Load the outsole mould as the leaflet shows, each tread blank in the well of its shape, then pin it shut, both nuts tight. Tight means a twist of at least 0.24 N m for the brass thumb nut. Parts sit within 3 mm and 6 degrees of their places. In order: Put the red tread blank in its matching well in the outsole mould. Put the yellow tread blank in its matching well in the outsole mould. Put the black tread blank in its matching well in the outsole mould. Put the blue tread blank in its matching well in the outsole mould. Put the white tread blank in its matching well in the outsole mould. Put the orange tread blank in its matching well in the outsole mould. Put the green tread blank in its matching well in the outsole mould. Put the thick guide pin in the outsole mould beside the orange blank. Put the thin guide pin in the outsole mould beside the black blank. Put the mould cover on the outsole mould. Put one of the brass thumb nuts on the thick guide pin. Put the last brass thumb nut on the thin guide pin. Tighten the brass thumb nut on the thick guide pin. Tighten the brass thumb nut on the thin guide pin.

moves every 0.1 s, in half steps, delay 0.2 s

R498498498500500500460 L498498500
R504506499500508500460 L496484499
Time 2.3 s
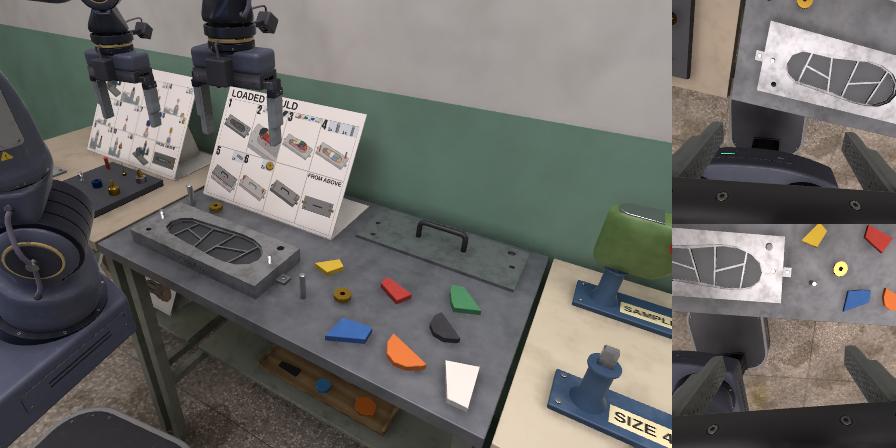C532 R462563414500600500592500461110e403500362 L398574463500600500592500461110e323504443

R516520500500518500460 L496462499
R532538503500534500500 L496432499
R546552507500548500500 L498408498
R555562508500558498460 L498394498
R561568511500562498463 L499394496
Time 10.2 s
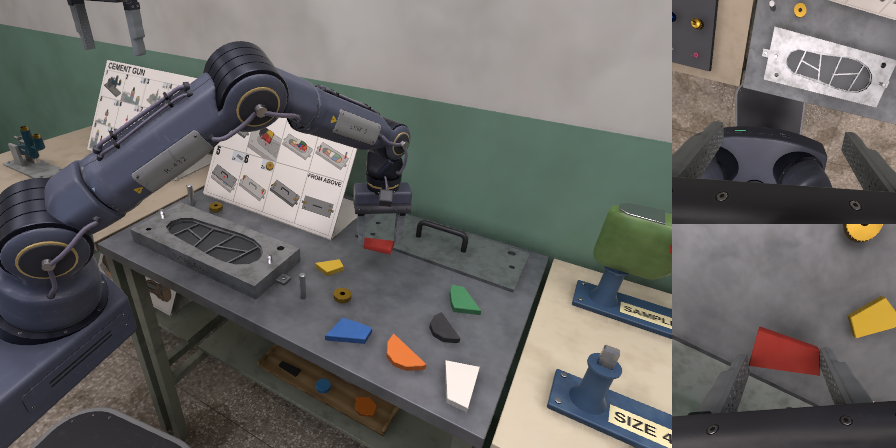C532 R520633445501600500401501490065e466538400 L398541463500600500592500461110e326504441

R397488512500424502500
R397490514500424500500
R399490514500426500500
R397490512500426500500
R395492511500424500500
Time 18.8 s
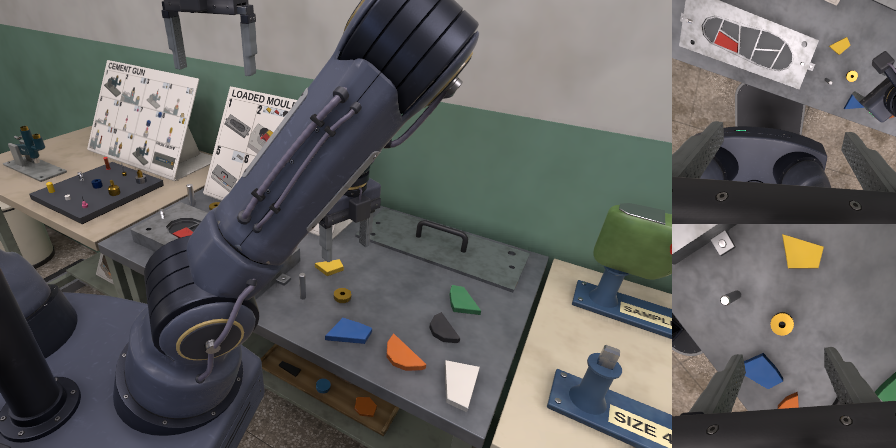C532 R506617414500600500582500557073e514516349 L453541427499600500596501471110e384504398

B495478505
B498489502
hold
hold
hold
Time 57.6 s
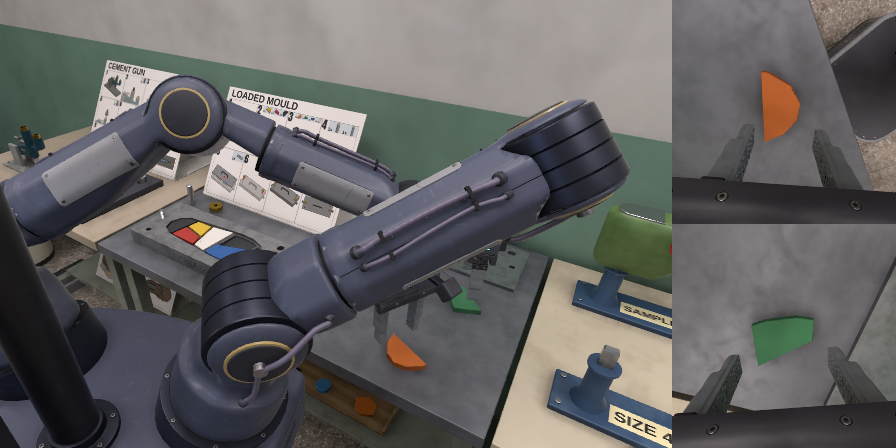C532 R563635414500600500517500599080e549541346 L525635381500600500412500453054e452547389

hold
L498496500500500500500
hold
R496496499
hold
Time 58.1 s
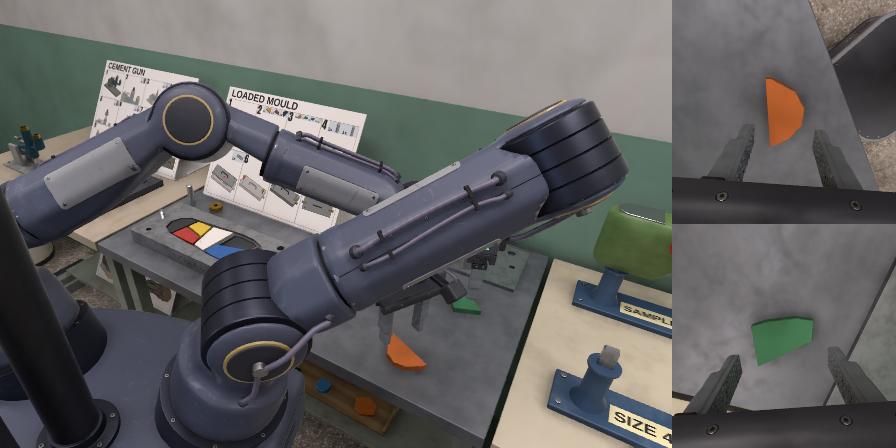C532 R563635414500600500517500598080e549541346 L526634381500600500411500454054e453548388

hold
R496498499
hold
R498502500 L498502500
R498522498 L496522499
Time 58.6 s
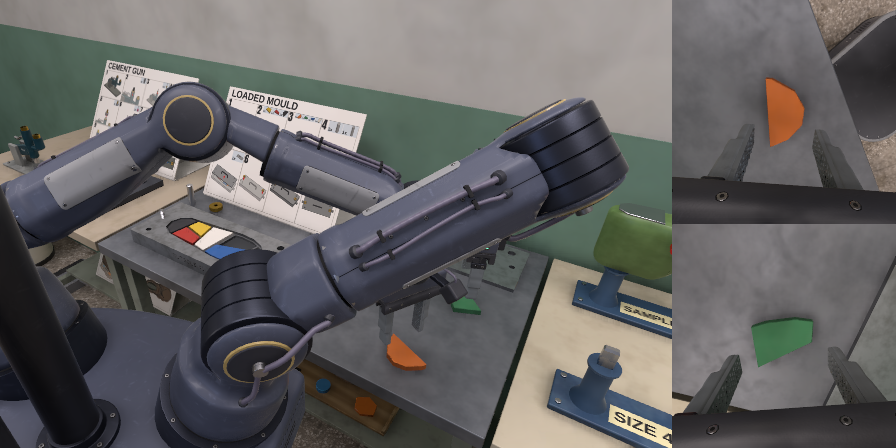C532 R563635415500600500517500598080e548541346 L526635381500600500411500454054e453548388

R498542498e516530504 L496542499
R498550498 L496552499
R500542498 L498544500
R498524500 L496524497
L496506497
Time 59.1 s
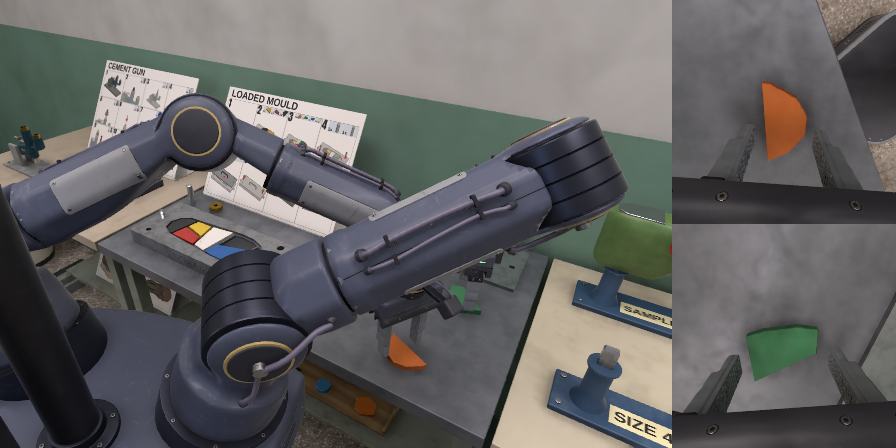C532 R563643415500600500517500598080e551545347 L526643381500600500411500454054e454552388

hold
R498496498500502498460 L498498498500500500460
R498498498500502500460 L498498498500500500460
R498498498500500500460 L498500498500500500460
hold
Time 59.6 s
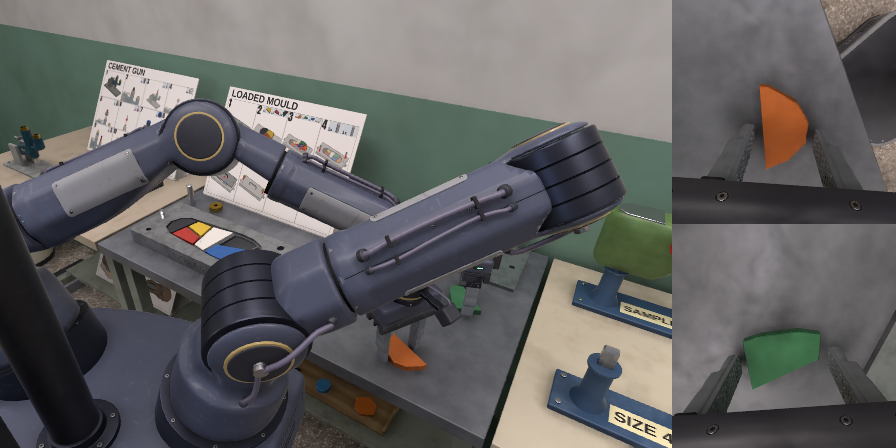C532 R563645415500600500518500598080e551547348 L526645381500600500411500454054e455554388

hold
R498498500500500500460 L498498500500500498460
R498498500500500500490
R498498500500500500490
R498498498500500500490
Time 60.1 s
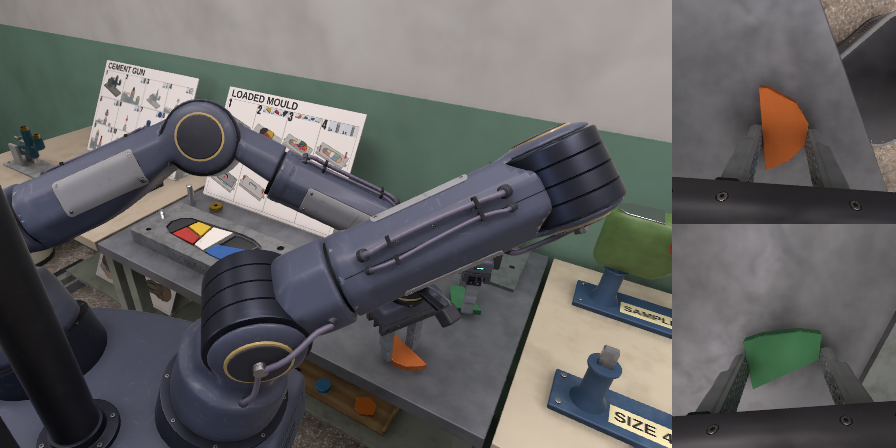C532 R563645414500600500518500598066e551547348 L526645381500600500411500454040e455554388

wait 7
L494498499
R496498499
hold
hold
hold
L488474502
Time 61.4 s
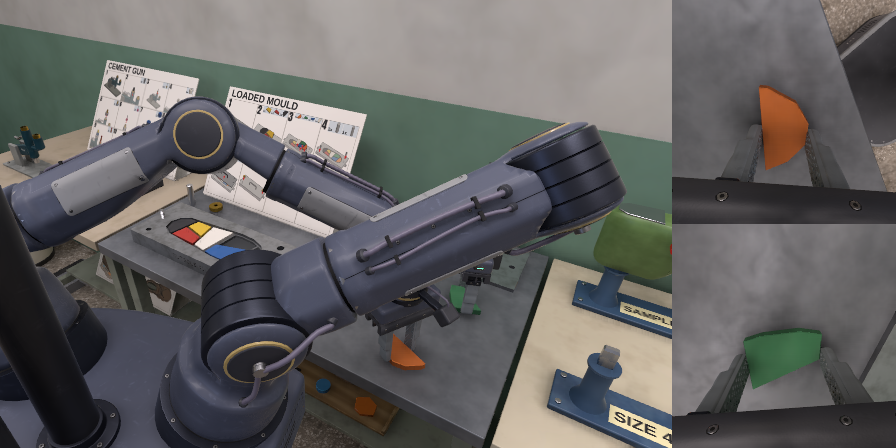C532 R563645414500600500518500598066e551547348 L525645381500600500411501454040e454553389

L477450509500498500500
L456426526500488500500
L438422540500476502500
L423432556500460500500
L414454564500448500500
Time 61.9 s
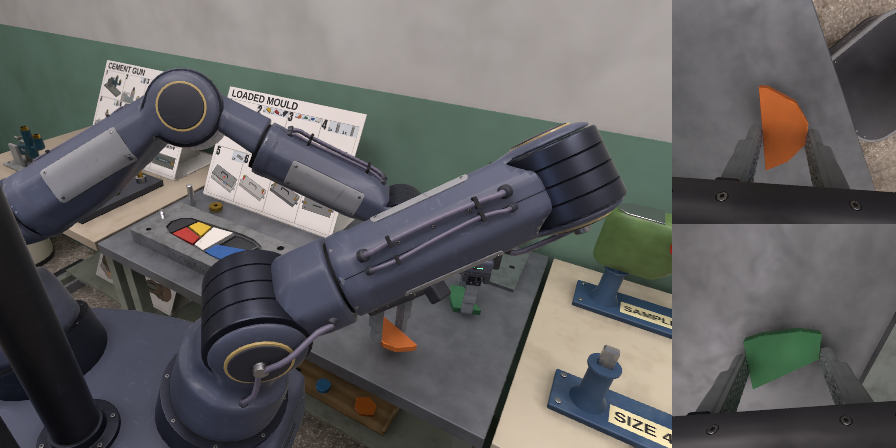C532 R563645414500600500518500598066e551547348 L520635384501600500414501450040e450545391

L411472568500440502500
L411480568500436502500
L411484570500434502500
L409486572500434500500
L407488570500432500500
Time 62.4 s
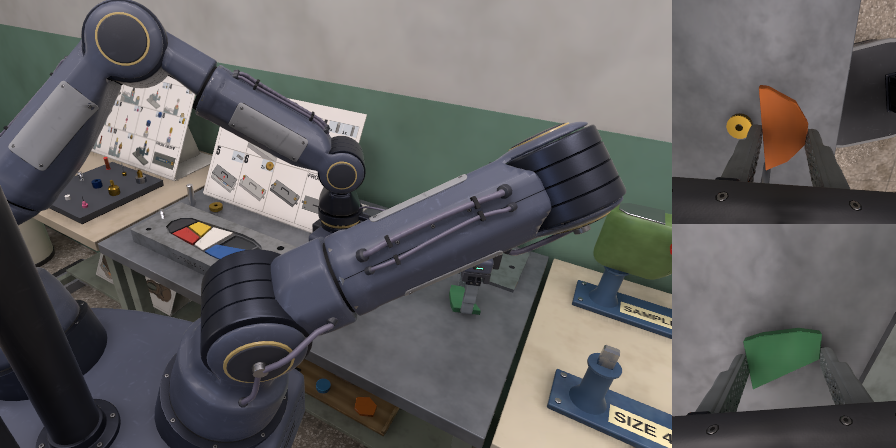C532 R563645414500600500518500598066e551547348 L498625401500600500448500415040e433527399

L408490566500432500500
L408494566500432502500
L409496568500432502500
L416500563500438500500
L423502558500442500500
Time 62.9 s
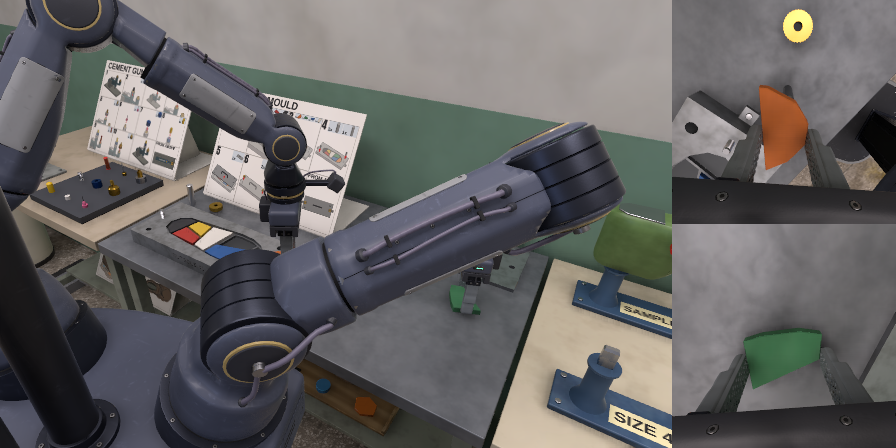C532 R563645414500600500518500598066e551547348 L475623419500600500506500400040e417517402

L430504555500446500500
L436508549500450500500
L443524542500458500500
L449538535500464502500
L469548522500478502500
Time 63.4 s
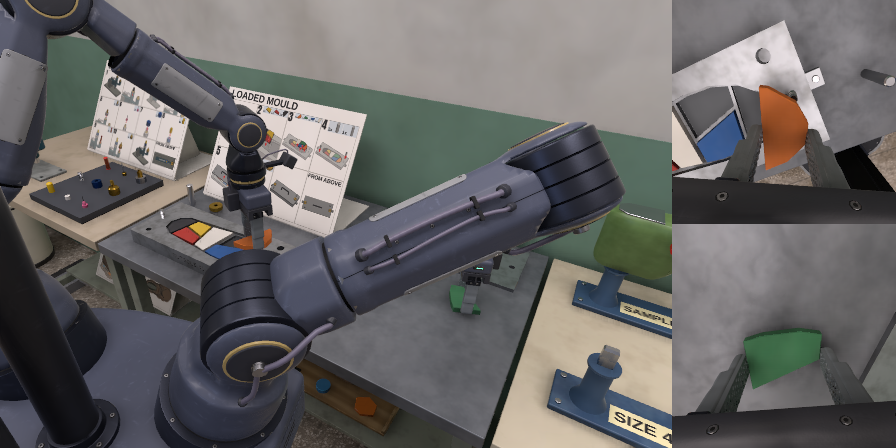C532 R563645414500600500518500598066e551547348 L457625434500600500553500415040e407514405

L484546510502490500500
L494528501
hold
L498500498
hold
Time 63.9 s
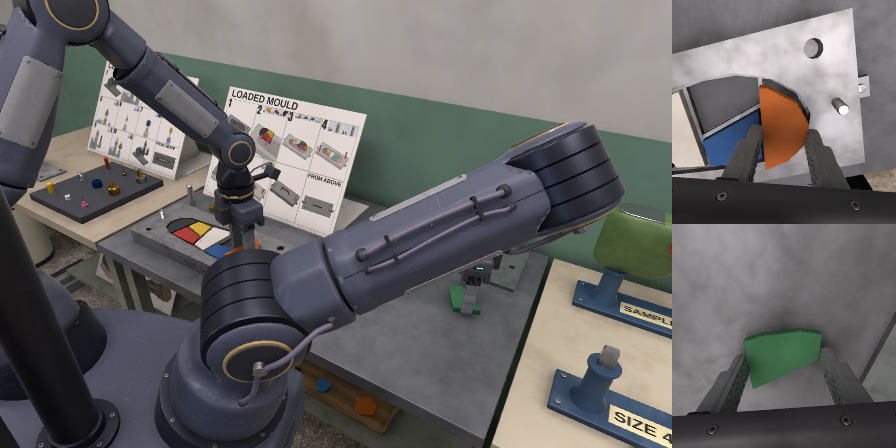C532 R563645414500600500518500598066e551547348 L452635438499600500564500423040e409517409

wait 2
L500504502
L501512504
L502516502
L502514500500500498500
L500508498
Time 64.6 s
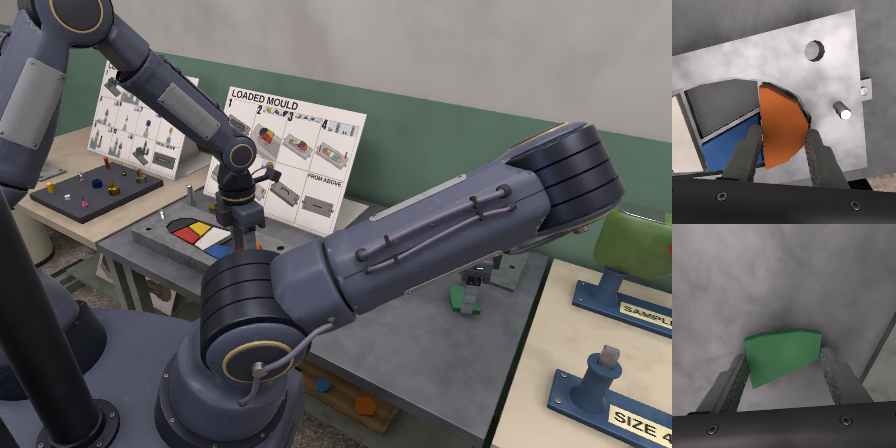C532 R563645414500600500518500598066e551547348 L452637438499600500564500423040e410518410

hold
L496500497
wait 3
L494500497
hold
hold
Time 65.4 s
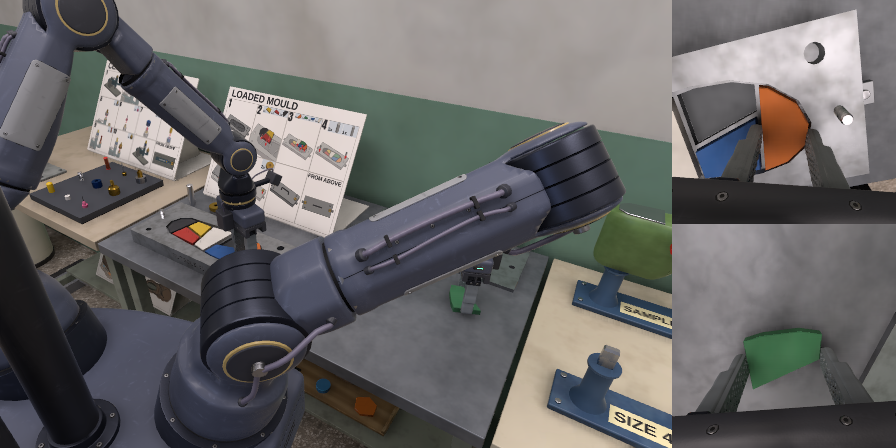C532 R563645414500600500518500598066e551547348 L452638438500600500564500423040e411519411

hold
L498500500500500500514
L498500500500500500508
hold
hold
hold
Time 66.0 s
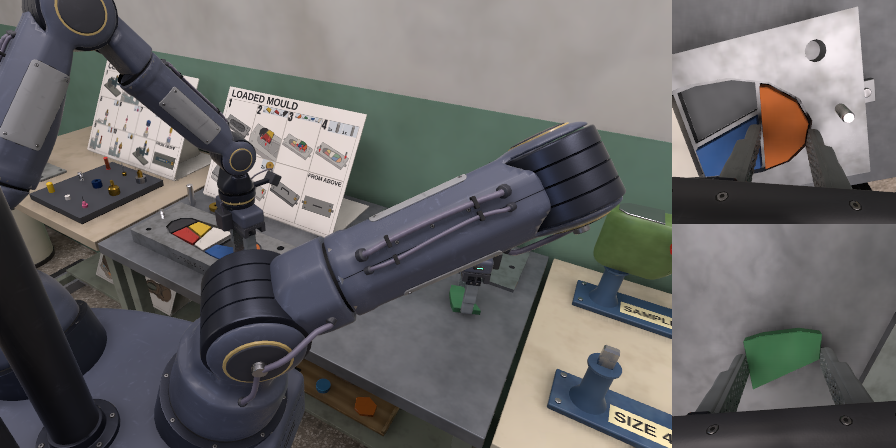C532 R563645414500600500518500598066e551547348 L452638438500600500564500423049e410519411

hold
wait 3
R490482501500504498500 L493488507502498500500
R479468503500508498500 L486478516502494500500
R467466507500516500500 L478478525500492500500
R458476510500522500500 L475486531500490500486
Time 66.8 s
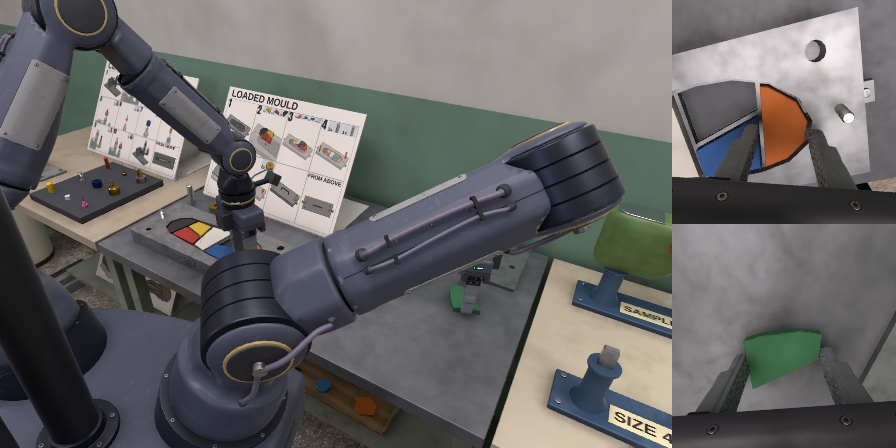C532 R562644414500600500519500598066e551546347 L452638438500600500564500423048e410519410

R454484514500524500500 L475490535500490500500
R452486513500526500500 L475490537500488500500
R450486513500526502500 L472490538500488500500
R449486515500526500500e492490515 L473490536500488500500
R439486518500532500500 L472490538500488500500
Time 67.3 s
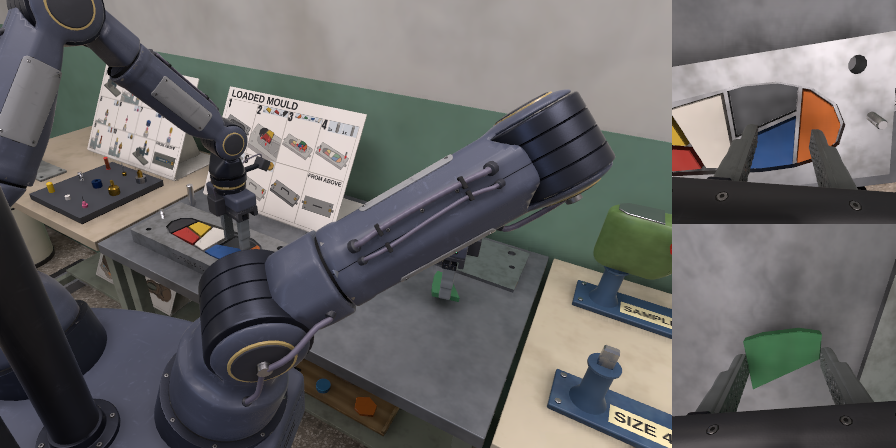C532 R552639418500600500536500593066e547540350 L446634447500600500570500429048e405518412

R424484523500538500500 L469490544500488500500
R407482527500546500500 L459488561500484500500
R399480530500552500500 L449484576500478500500
R396478532500556502500 L437484590502472500500
R394476531500556502500e469484548 L430488597502470500500
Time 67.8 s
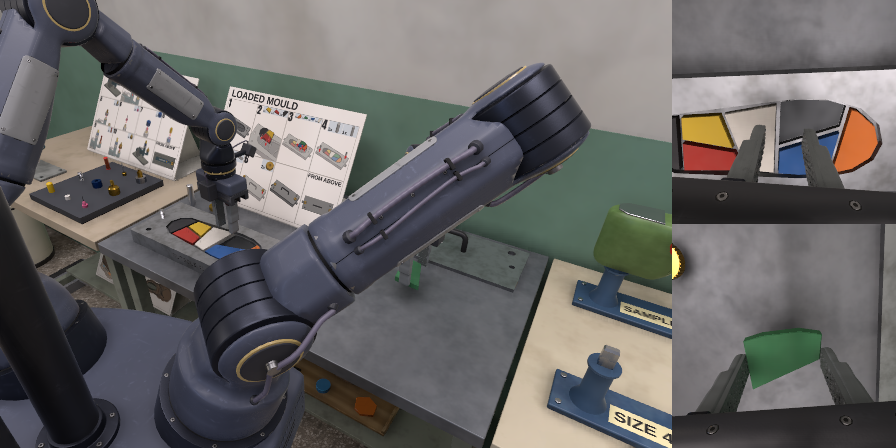C532 R535635423500600500563500577066e543535357 L439632458500600500578500438034e401519416

R393478531500556500500e467488550 L427492599500470500500
R393478529500556500500e464488553 L430494597500470500500
R389480531500558500500e458488557 L431496603500468500500
R391480531500558500500e453490558 L433496604502470500500
R392484533500558502500e451496560 L436500598502472500500
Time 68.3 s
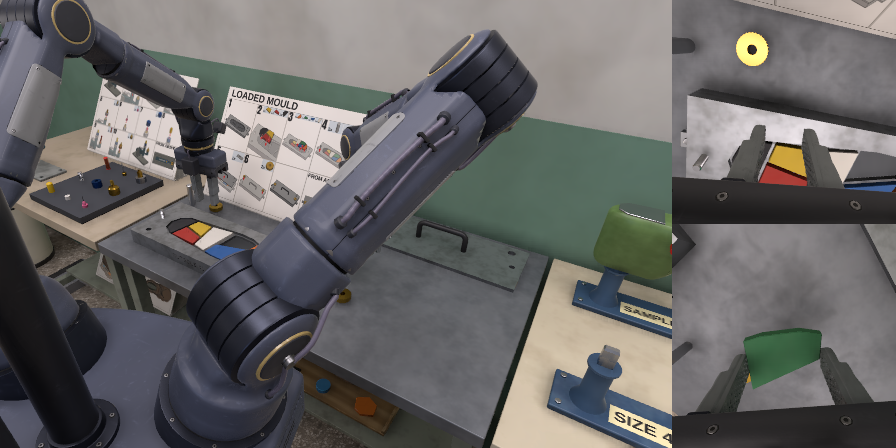C532 R509630431500600500592500538066e534530369 L422629483500600499592500460034e394525425

R398482532500556502500e449496557 L444500583502474498500
R398484532502556500500e445498557 L457500563502480498500
R396484532502556500500e441500556 L467500544502486500500
R405486531500554500500e440502550 L483498522
R407486529500552502500e439504548
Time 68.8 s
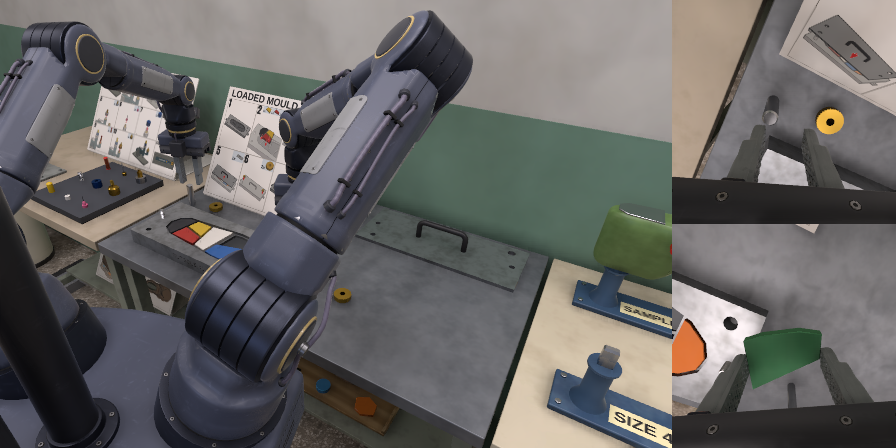C532 R481626440500600500599500488066e520528384 L407629506500600500599500483034e390538436

R405492527500550500500e435508547 L500498500500500500500
R408504525502544500500e434514549
R416530524502532500500
R430550522500520502500
R451552515500510502500 L501498496
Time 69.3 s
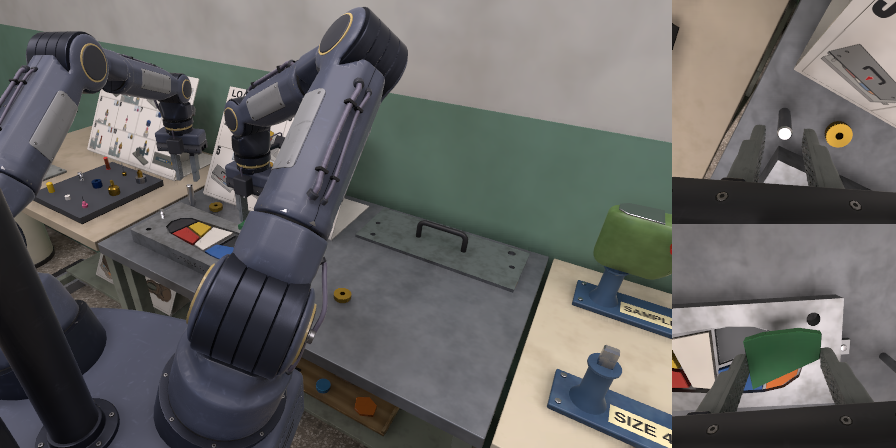C532 R457624448500600499584500446066e504529397 L404629509500600500599500486034e390541438

R470540510502504500500
R485522504
hold
R500500498
hold
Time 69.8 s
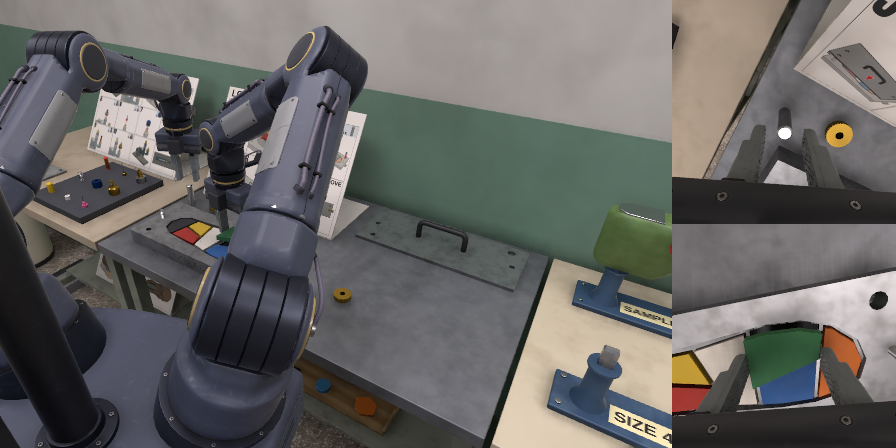C532 R445635452500600500578500438066e494536405 L404629509500600500599500486034e390541438

hold
hold
R503498496 L502498498
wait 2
L503498496
hold
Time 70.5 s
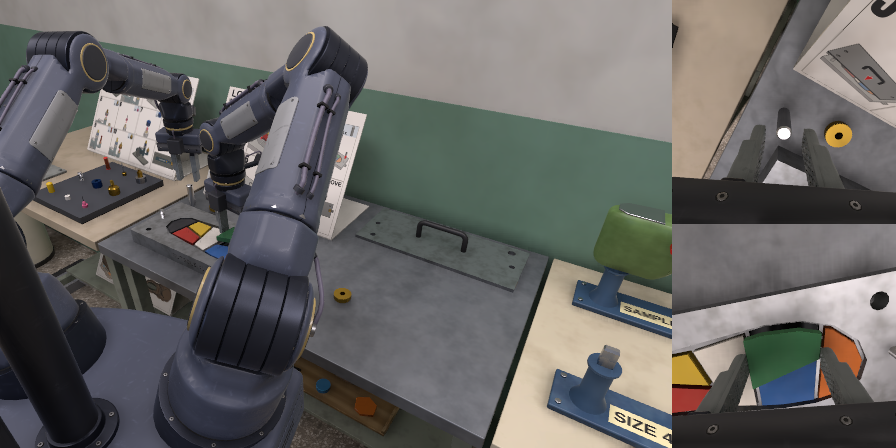C532 R445635452500600500579500438066e494536405 L405629509500600500599500486034e390541438

hold
R504504499 L499516496
R506510499 L499534494
R506516499 L499542492
R502514498 L499534494
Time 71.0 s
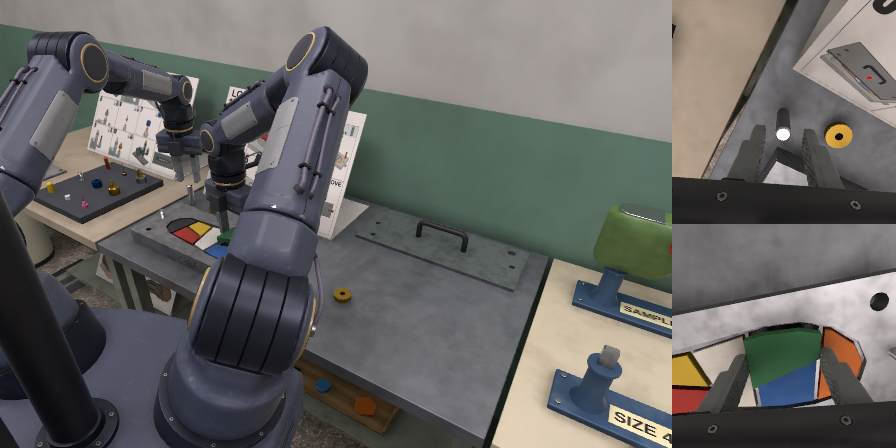C532 R446636452500600500579500438066e494536405 L405631509500600500599500486034e390541438

R503508496 L501520496
hold
L500498498
L500496498500500500466
L500498498
R500500498 L500500498
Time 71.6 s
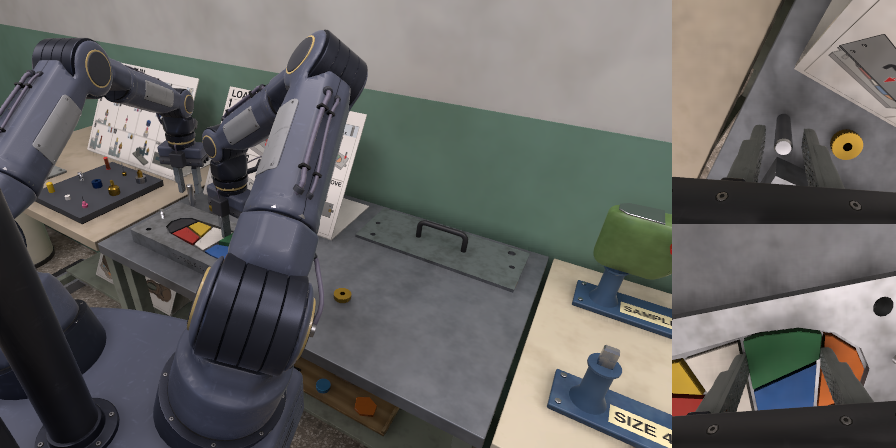C532 R446638452500600500579500438066e494537406 L405637508500600500599500486034e390543439

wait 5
R498500498
hold
R496500497
hold
hold
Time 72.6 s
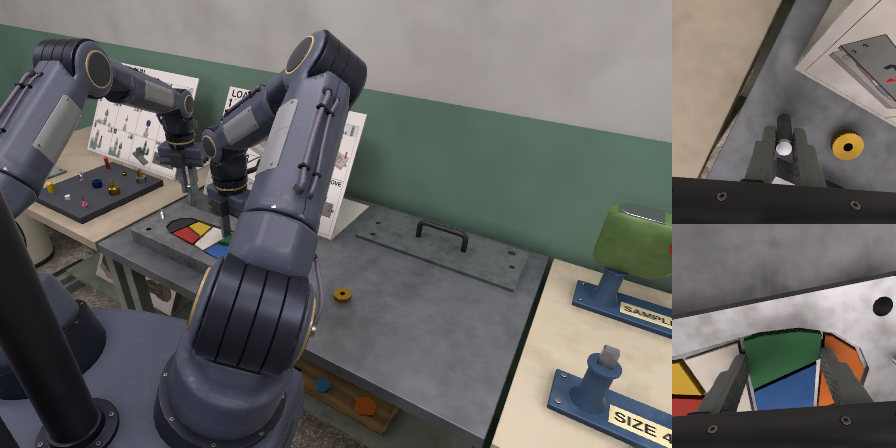C532 R446638452500600500579500438066e494537406 L405637508500600500599500486015e390544439

hold
R500498498500500500514
R500498498500500500508
hold
hold
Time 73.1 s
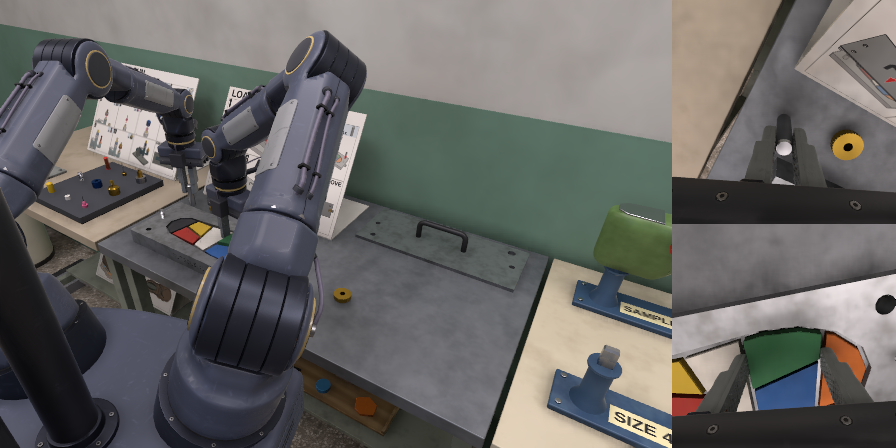C532 R446638452500600500579500438067e494537406 L405637508500600500599500486015e390544439

hold
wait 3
R510486499500496500500
R520476501500492500500
R532476501500488500500
R538482501500484500500 L501494496
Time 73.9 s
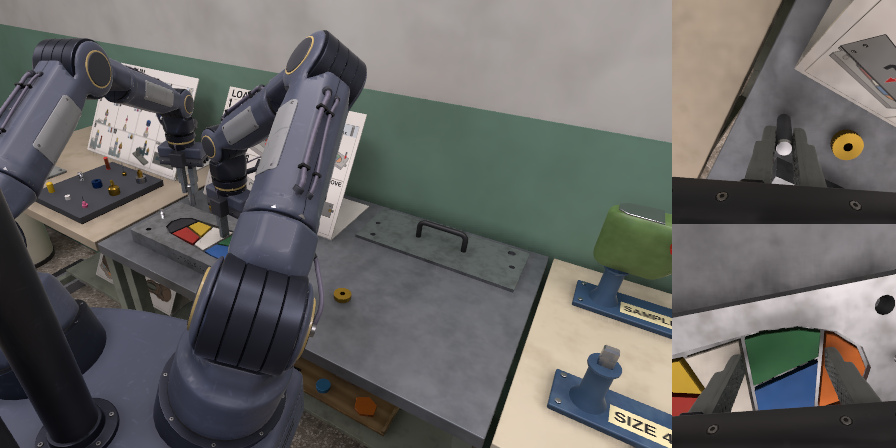C532 R446638452500600500579500439074e495537406 L405637508500600500599500486015e390544439

R544486502500482500500e536502489 L505476493
R544488502500482500500e536504489 L514452488
R544490502500482500500e534502489 L534430475502496500500
R542490502500482500500e528502488 L555426457500490500500
R544490500500480500500e530502488 L571442439500484500500
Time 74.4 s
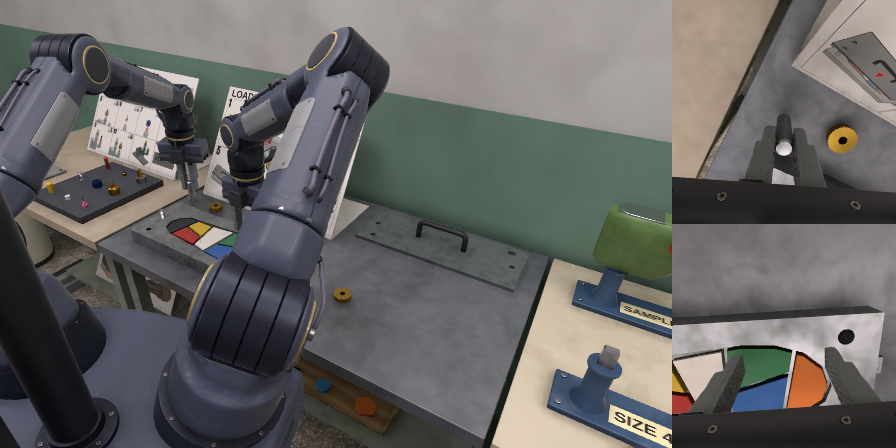C532 R456633453500600500587500450074e502535402 L406633507500600500599500486015e390541438

R550490501500478500500e533502484 L577466426500480500500
R568486504502472500500e544502478 L585486417500476500500
R590484505502464500500e553504471 L589496414498474500500
R604484505500458498500e557508468 L589502412498474500500
R612484508500454498500 L594502410500472500500e560478450
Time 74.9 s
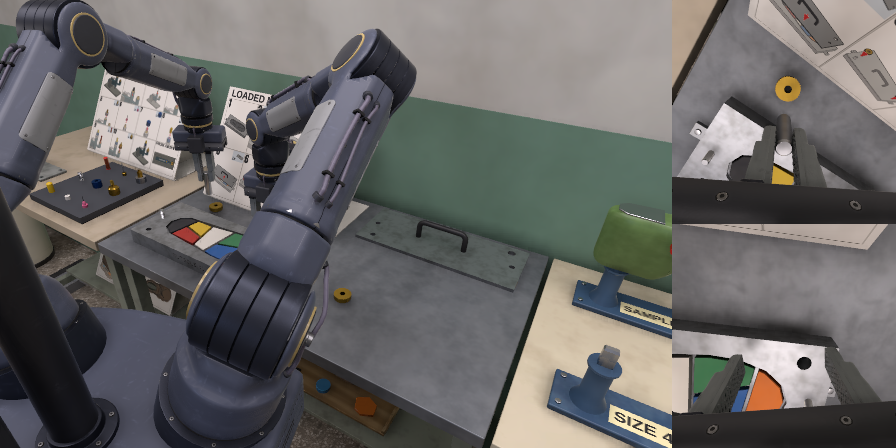C532 R469631454499600500595501468074e511535398 L423621492500600501600500500015e398527426

R614484508500452500500 L592504408500472500500
R614480510500452500500 L590504410500474500500
R616478510500452500500 L580506419500476500500
R614476510500452498500 L564506432500480500500
R604478507500454498500 L543504452498486500500
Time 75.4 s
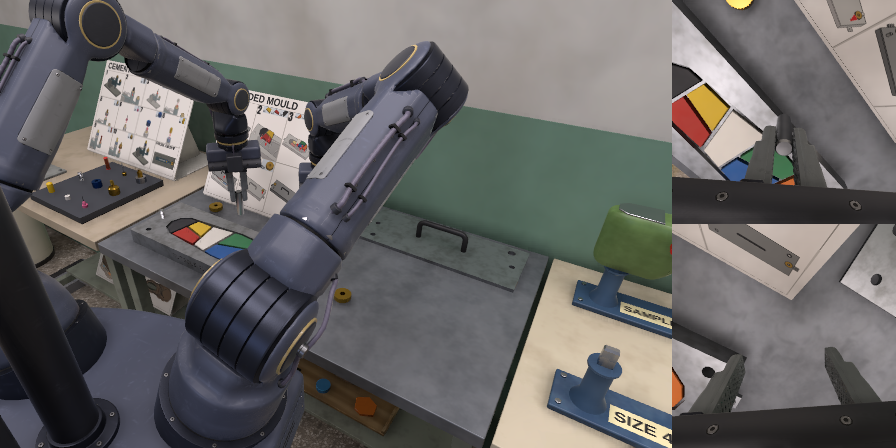C532 R497626456499600500600501507074e525537389 L447623470500600500597500524015e412522413

R592480507500458498500e531522484 L531502464498490498500
R574484507500468500500 L524500471500492498500
R550490505500478500500 L522500473500494500500
R526492502 L522500473500494500500
L520502475500492500500
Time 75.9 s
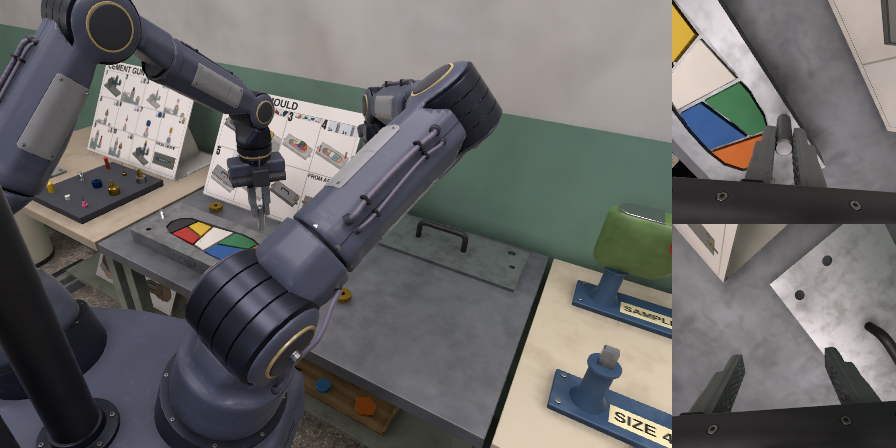C532 R523622459499600500590501543074e534542383 L459624458500600500593500536015e419521406

L520502475500492500500
L522502475500492500500
L524502475500494498500
L524504475500494498500
L519508479500494500500
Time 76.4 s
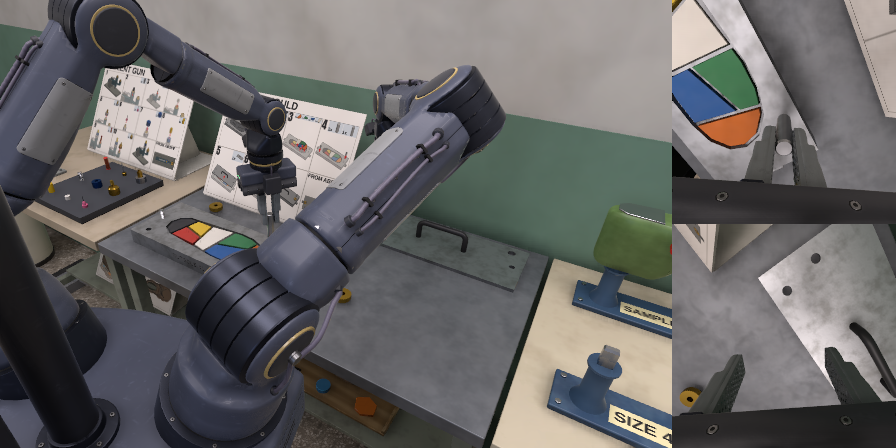C532 R527621459500600500588501548074e534542383 L465625451499600500591501542015e423521402

L515512482500494500500
L506508489
hold
hold
hold
